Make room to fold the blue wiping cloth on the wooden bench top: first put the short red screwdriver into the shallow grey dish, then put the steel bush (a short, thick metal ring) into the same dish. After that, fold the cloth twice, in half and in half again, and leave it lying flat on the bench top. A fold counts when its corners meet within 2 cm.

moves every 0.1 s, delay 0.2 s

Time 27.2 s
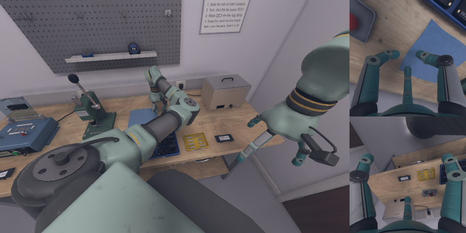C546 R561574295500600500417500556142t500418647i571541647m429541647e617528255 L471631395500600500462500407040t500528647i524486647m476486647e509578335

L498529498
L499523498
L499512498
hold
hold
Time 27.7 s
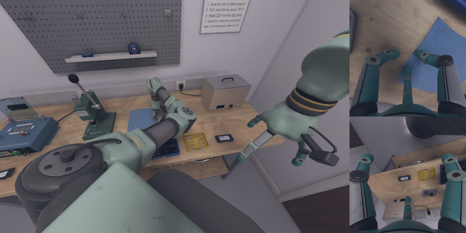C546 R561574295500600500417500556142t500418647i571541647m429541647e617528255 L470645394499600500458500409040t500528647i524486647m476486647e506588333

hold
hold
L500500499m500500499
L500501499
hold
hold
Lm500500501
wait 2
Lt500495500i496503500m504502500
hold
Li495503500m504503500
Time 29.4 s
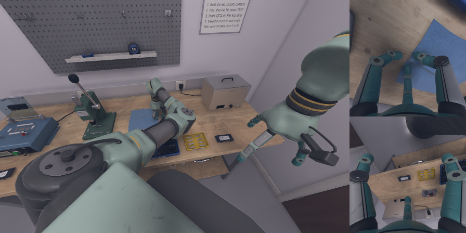C546 R561574295500600500417500556142t500418647i571541647m429541647e617528256 L470645394499600501459500409026t500521646i518490647m481489646e506589333

L500501498t500496500i495503500m504502500
Lt500496501i495503500m504502501
Lt500496501i495503500
Lt500496500i495503500m504502500
Lt500495500i495503500m504503500
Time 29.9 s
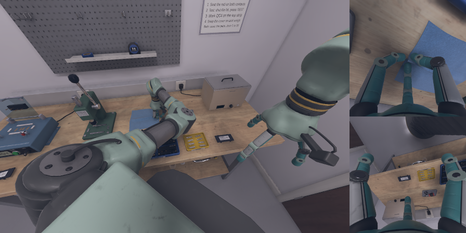C546 R561574295500600500417500556142t500418647i571541647m429541647e617528256 L470645394499600501459500409013t500515646i512493647m487492646e506589333

Lt500495500i495503500m505503500
Li495503499m504503500
Lt500499500i494503499m505503500
Lt500498499i497502498m502502499
L499502499t500492496i489506494m510506494
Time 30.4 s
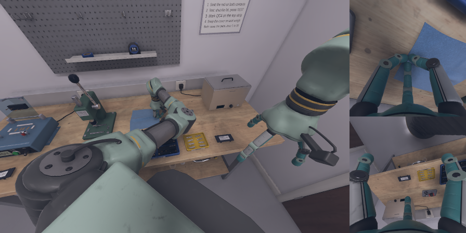C546 R561574295500600500417500556142t500418647i571541647m429541647e617528256 L470645395499600501459501409003t500510648i507496648m491495648e506588333

Lt500485493i482510488m517509489
L499501498t500482490i477512484m521512485
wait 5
L499488495
L498475491499501500500
L497459486
L496451481499501499500
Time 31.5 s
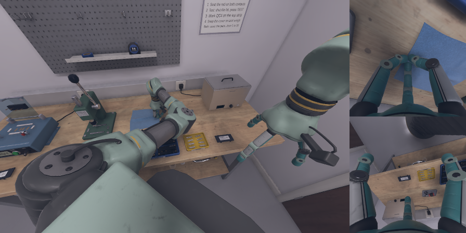C546 R561574295500600500417500556142t500418647i571541647m429541647e617528255 L470644394499600500458500409001t500509647i505496648m491496647e506588333

L497452479
L497458480
L498468484
L498476488
L499486493
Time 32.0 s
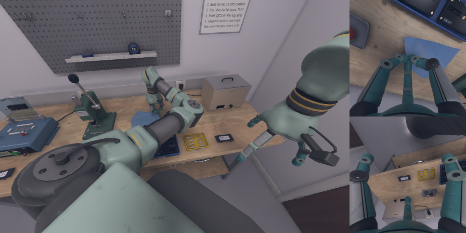C546 R561574295500600500417500556142t500418647i571541647m429541647e617528255 L469625387501600500457500410001t500509647i505496648m491496647e512577333

hold
hold
hold
hold
hold
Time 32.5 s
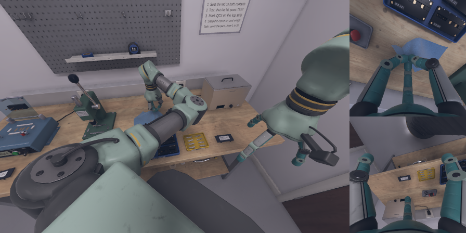C546 R561574295500600500417500556142t500418647i571541647m429541647e617528255 L469619384500600500457500410000t500508647i505497647m491496647e514574332

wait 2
L501505509500501498500
L502512520499502496500
L502520532499504494500
L500524538499504493500
L497526541499504494500
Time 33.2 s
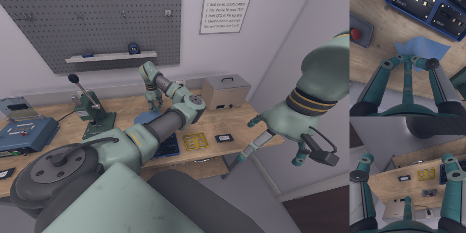C546 R561574295500600500417500556142t500418647i571541647m429541647e617528256 L469621387502600499456500410000t500508647i505497647m491496647e512574334

L493526540500504495500
L490525540500505496500
L490524540501505496500
L493520539503504498500
L498517535505504500500
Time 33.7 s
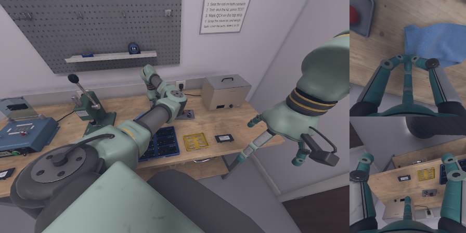C546 R561574295500600500417500556142t500418647i571541647m429541647e617528255 L468633405511599496451502413000t500508647i505497647m491496647e495575344

L501512528506504501500
L502508520506503501500
L502503511
hold
hold
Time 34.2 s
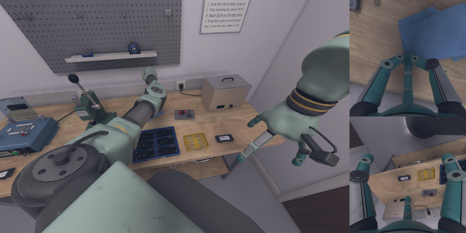C546 R561574295500600500417500556142t500418647i571541647m429541647e618528255 L467641421511599500445506417000t500508647i505497647m491496647e475576351

hold
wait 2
L500498497
L500498496
hold
hold
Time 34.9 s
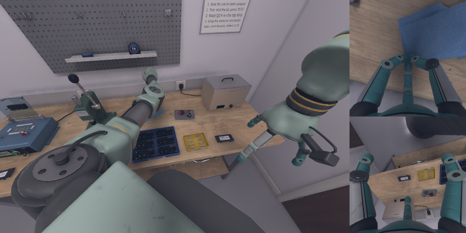C546 R561574295500600500417500556142t500418647i571541647m429541647e618528255 L467642422511599502445508417000t500508647i505497647m491496647e474576351

L500497496
hold
hold
hold
hold
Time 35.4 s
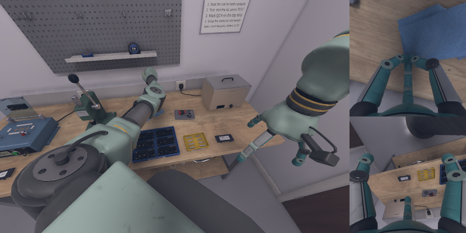C546 R561574295500600500417500556142t500418647i571541647m429541647e618528255 L467642422511599502445508417000t500508647i505497647m491496647e475576351

hold
L510496503504502500500
L519494509509503499500
L529493514513504498500
L531493516515505498500
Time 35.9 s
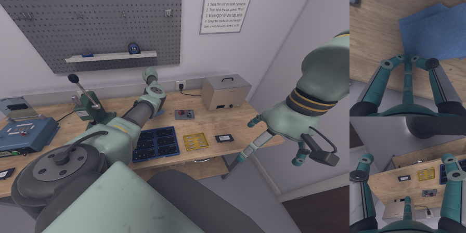C546 R561574295500600500417500556142t500418647i571541647m429541647e618528255 L469641423511599505444510418000t500508647i505497647m491496647e475576351

L533495518516504499500
L532497520516503500500
L530500520516502499500
L527502519517502499500
L521503516515501499500
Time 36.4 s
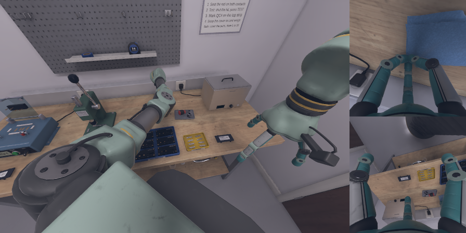C546 R561574295500600500417500556142t500418647i571541647m429541647e617528255 L483640433514595526440529426000t500508647i505497647m491496647e485579347

L516502512512500499500
L508501506507500500500
hold
hold
hold
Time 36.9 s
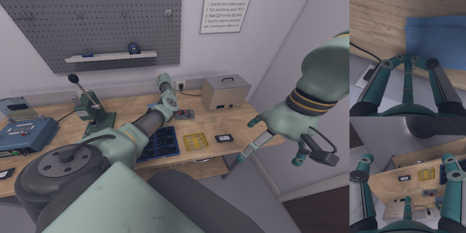C546 R561574295500600500417500556142t500418647i571541647m429541647e617528255 L491642440515589543439542433000t500508647i505497647m491496647e489584344

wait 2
L496486493497503502500
L493474489493505505500
L490462486490507507500
L489459484488508508500
L487458483487509509500
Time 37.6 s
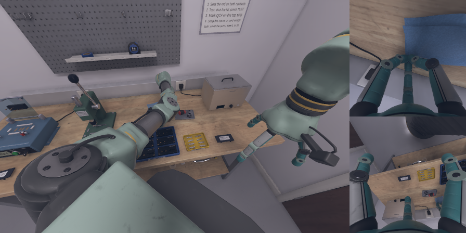C546 R561574295500600500417500556142t500418647i571541647m429541647e617528255 L489638438514591540436539434000t500508647i505497647m491496647e490582344

L487458482487509509500i480512485
L486459481488509509500
L484459481490510507500
L483460480491512505500
L482461480493513503500
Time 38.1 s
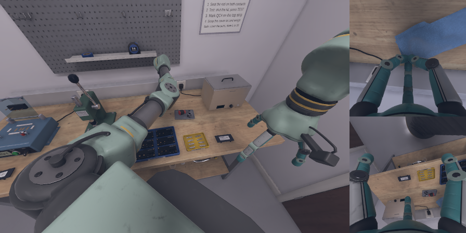C546 R561574295500600500417500556142t500418647i571541647m429541647e617528255 L484621431506598520424517438000t500508647i505497647m491496647e489568349

L481462479494514503500
L481463479494514502500
L480463479494513502500
L479463479494513502500
L477467477495513503500
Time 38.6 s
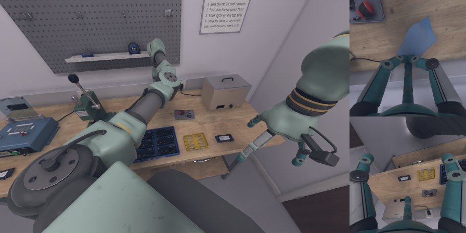C546 R561574295500600500417500556142t500418647i571541647m429541647e617528255 L475602422503600508411506455000t500508647i505497647m491496647e490556350

L474471475495513502500
L471477473497511502500
L469483472498510501500
L467488471499509501500
L466492470499509500500
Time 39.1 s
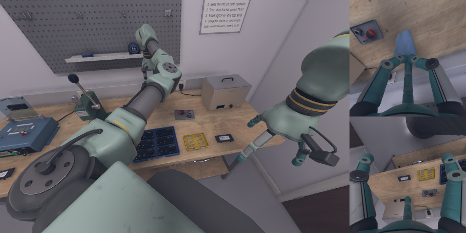C546 R561574295500600500417500556142t500418647i571541647m429541647e617528255 L464590413501600501404501472000t500508647i505497647m491496647e491550349

L465494470499508500500
L466494470500508500500
L466494470500508500500e496501502
L466493470500508501500e495497503
Re501500499 L466493471499508501500e493493503
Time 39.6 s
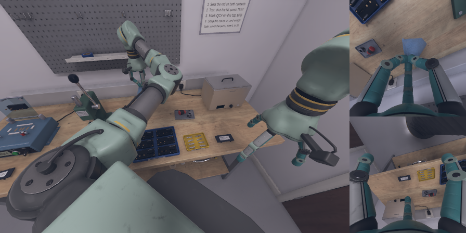C546 R561574295500600500417500556142t500418647i571541647m429541647e617528255 L449587400501600500401501485000t500508647i505497647m491496647e491552349

L468494472499508501500e492493503
L473495476499507500500
L480495482500505500500
L488496489
L495498494
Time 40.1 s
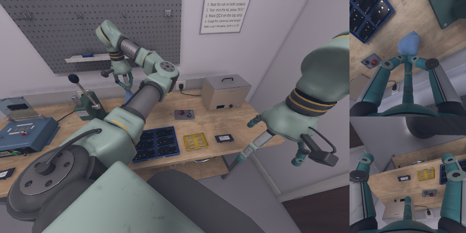C546 R561574295500600500417500556142t500418647i571541647m429541647e618528255 L434585388501600500400501498000t500508647i504496647m491496647e488550351

hold
hold
hold
hold
hold
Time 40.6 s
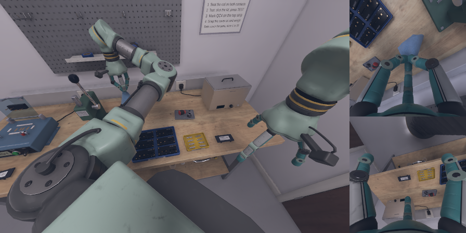C546 R562574295500600500417500556142t500418647i571541647m429541647e618528255 L431585386501600500400501500000t500508647i504496647m491496647e487550351

L500498499
hold
hold
L500499499
hold
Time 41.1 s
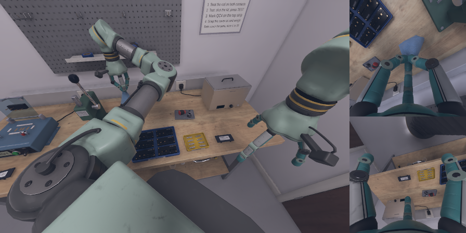C546 R561574295500600500417500556142t500418647i571541647m429541647e618528255 L431584386501600500400501500000t500508647i504496647m491496647e487550351

hold
hold
hold
hold
hold
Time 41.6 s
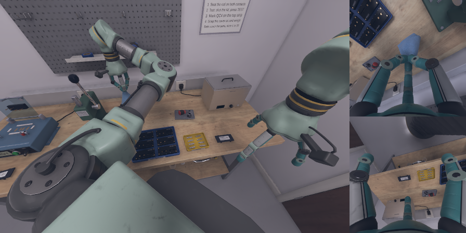C546 R561574295500600500417500556142t500418647i571541647m429541647e618528255 L431585386501600500400501500000t500508647i504496647m491496647e486550351

hold
hold
hold
hold
hold
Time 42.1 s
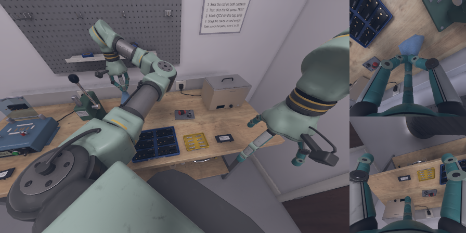C546 R561574295500600500417500556142t500418647i571541647m429541647e618528255 L431585386501600500400501500000t500508647i504496647m491496647e486550351

hold
hold
hold
hold
hold
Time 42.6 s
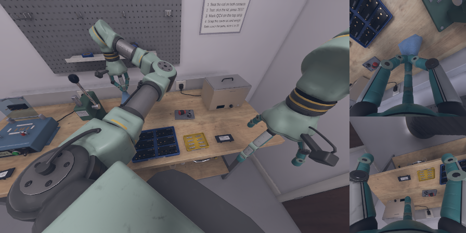C546 R561574295500600500417500556142t500418647i571541647m429541647e618528255 L431585386501600500400501500000t500508647i504496647m491496647e486550351

hold
hold
hold
hold
hold
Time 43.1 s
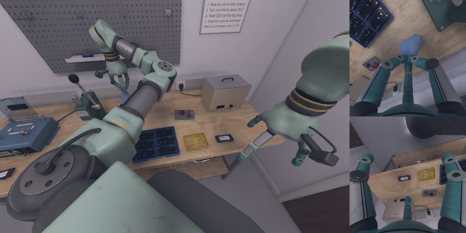C546 R561574295500600500417500556142t500418647i571541647m429541647e618528255 L431585386501600500400501500000t500508647i504496647m491496647e486550351

hold
hold
hold
hold
hold
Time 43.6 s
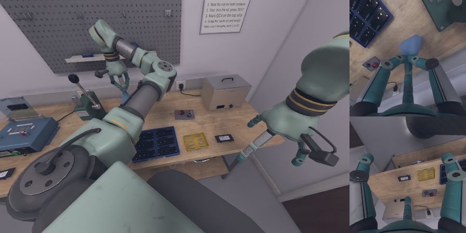C546 R561574295500600500417500556142t500418647i571541647m429541647e618528255 L431585386501600500400501500000t500508647i504496647m491496647e486550351

hold
hold
hold
hold
hold
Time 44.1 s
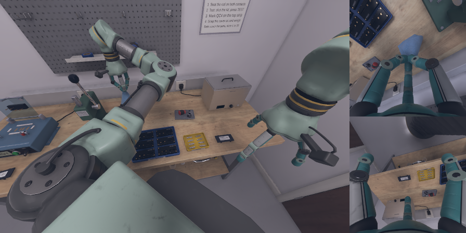C546 R561574295500600500417500556142t500418647i571541647m429541647e618528255 L431585386501600500400501500000t500508647i504496647m491496647e486550351

hold
hold
hold
hold
hold
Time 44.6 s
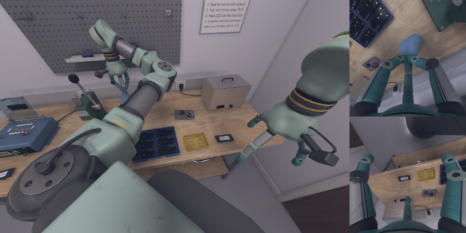C546 R561574295500600500417500556142t500418647i571541647m429541647e618528255 L431585386501600500400501500000t500508647i504496647m491496647e486550351

hold
hold
hold
hold
hold
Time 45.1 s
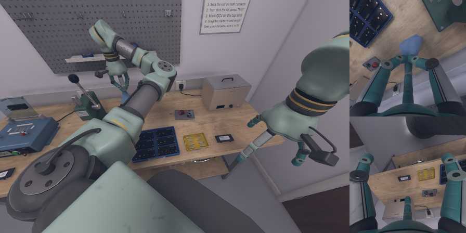C546 R561574295500600500417500556142t500418647i571541647m429541647e618528255 L431585386501600500400501500000t500508647i504496647m491496647e486550351

L500498498500496500500
L500498498500491500500
L500498498500485500500
L500498497500481500500
L500499497500479500500
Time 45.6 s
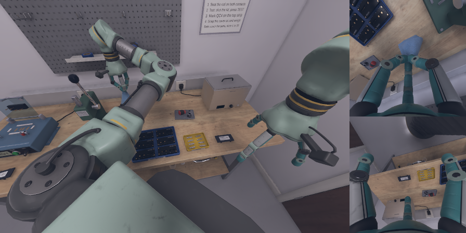C546 R561574295500600500417500556142t500418647i571541647m429541647e618528255 L431585386501600500400501493000t500508647i504497647m491496647e486550351

L499499497500478500500
L499499498500478500500
L499498498500478501500
L500499498500479501500
L500499497500479500500
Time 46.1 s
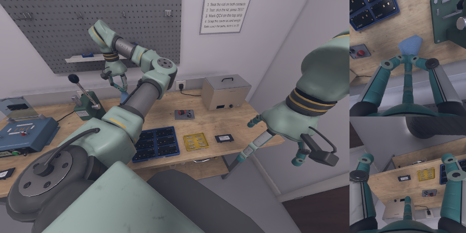C546 R561574295500600500417500556142t500418647i571541647m429541647e618528255 L431585386501600500408501461000t500508647i505497647m491496647e487548351

L500499497500479500500
L499498497500478500500
L499498498500478500500
L499498498501478500500
L500499498501479500500
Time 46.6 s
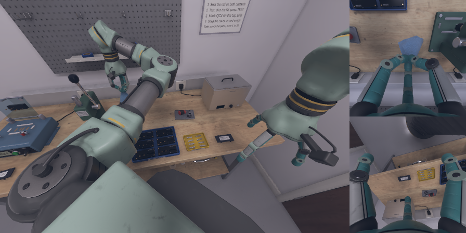C546 R561574295500600500417500556142t500418647i571541647m429541647e618528255 L430585385500600500427500432000t500508646i505497647m491496647e488546351

L500499497500479500500
L500499497500479500500
L499498498500478500500
L499498498500478500500
L499498498500479500500
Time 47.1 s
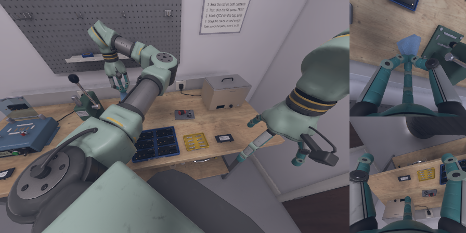C546 R561574295500600500417500556142t500418647i571541647m429541647e618528255 L430585385500600500453500411000t500508646i505498647m491496647e488543350

L499499497500479500500
L500499497500479501500
L500499497500478501500
L500499498500478500500
L499498498501478500500
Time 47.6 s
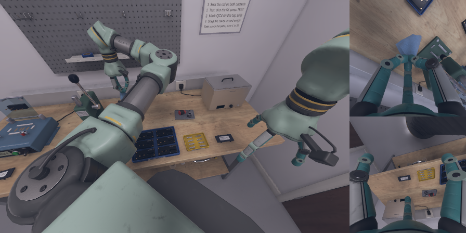C546 R561574295500600500417500556142t500418647i571541647m429541647e618528255 L430585385500600500486500401000t500508646i505498647m491495647e488541350

L499498498501479500500
L499499497500479500500
L499499497500480500500
L499499498500481500500
L500498498500484500500
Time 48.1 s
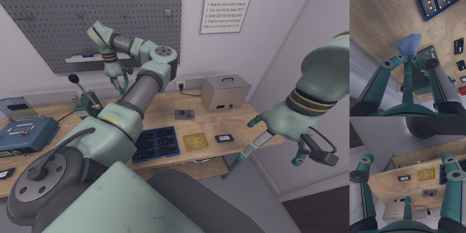C546 R561574295500600500417500556142t500418647i571541647m429541647e618528255 L429586384500600500520500402000t500508646i505498647m492495647e489539349

L500498498500487500500
L500498498500491500500
L500498498501495500500
hold
hold
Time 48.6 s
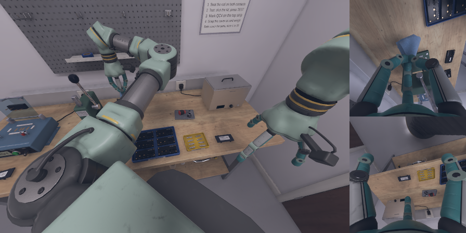C546 R561574295500600500417500556142t500418647i571541647m429541647e618528255 L429586384500600500541500409000t500508646i505498647m492495647e488537349

L500499498500500500500
hold
hold
hold
hold
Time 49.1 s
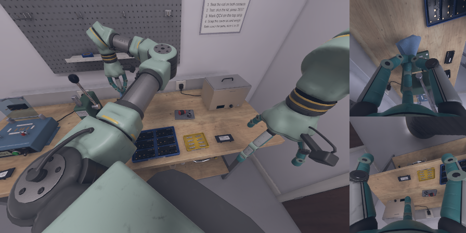C546 R561574295500600500417500556142t500418647i571541647m429541647e618528255 L429586384500600500542500409000t500508646i505498647m492495647e489537349

hold
hold
hold
L502504499500505500500
L503511499500511500500
L507518500500517500500
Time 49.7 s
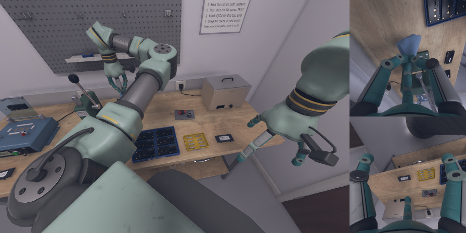C546 R561574295500600500417500556142t500418647i571541647m429541647e618528255 L429586384500600500542500409000t500508646i505498647m492495647e489537349

L510521500500519501500
L517524502499519502500e516529496
L524524502499518503500e521531493
L530523503499516504500
L533522503499514504500
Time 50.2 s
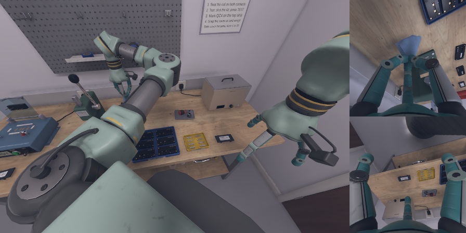C546 R562574295500600500417500556142t500418647i571541647m429541647e618528255 L432594385499600500519500402000t500508646i505498647m492495647e492545349

L535521504499512504500
L535521503499512504500
L536521502499514503500
L535520500499515503500
L536519498498516502500
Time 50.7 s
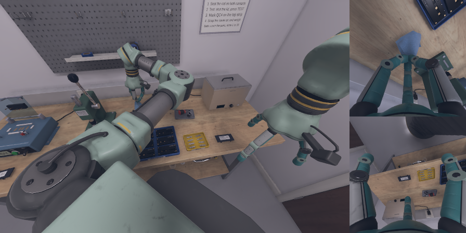C546 R561574295500600500417500556142t500418647i571541647m429541647e617527255 L447604387493600498497498400000t500508646i505498647m492495647e504556343

L536519497498517502500
L536518496498517502500
L533516496498516502500
L528513496498514502500
L521510497499510501500
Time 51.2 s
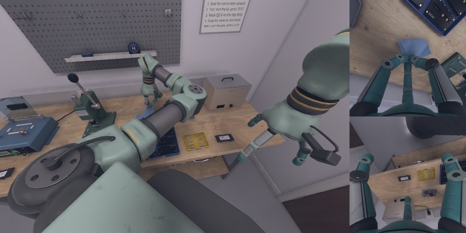C546 R561574295500600500417500556142t500418647i571541647m429541647e617527255 L463614387488599498472495404000t500508646i505498647m491495647e514565335

L512506498499506500500
hold
L500499499500501500500
hold
hold
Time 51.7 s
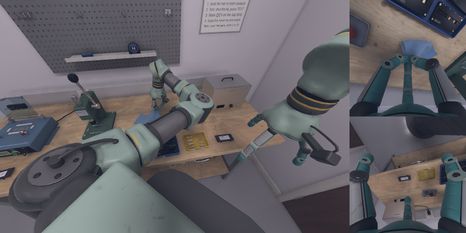C546 R561574295500600500417500556142t500418647i571541647m429541647e617527255 L471618387486599498459492409000t500508646i505498647m491495647e518569330

hold
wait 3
L503502506501503496500
L507505513501506491500
L510509520502510487500
L511511523502511485500
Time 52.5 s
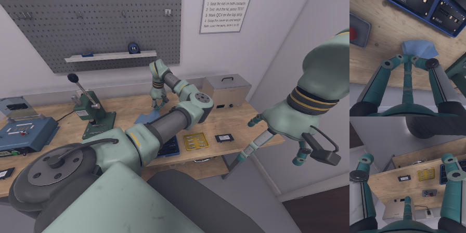C546 R561574295500600500417500556142t500418647i571541647m429541647e617527255 L472619388488599499456494410000t500508646i505498647m491495647e518569330

L510515526502509486500
L507517528501506488500
L503520529499502493500
L500523530498499497500
L498525531497497500500
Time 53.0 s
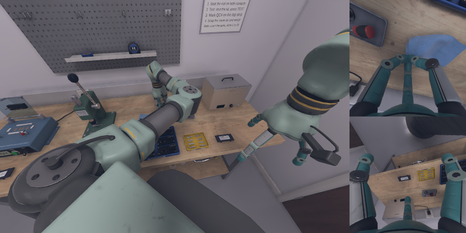C546 R561574295500600500417500556142t500418647i571541647m429541647e617527255 L477626400509600500445505417000t500508646i505498647m491495647e510567338

L496524531498496501500
L495520532502496501500
L494516532507496501500
L494512533511497501500
L494510531513497501500
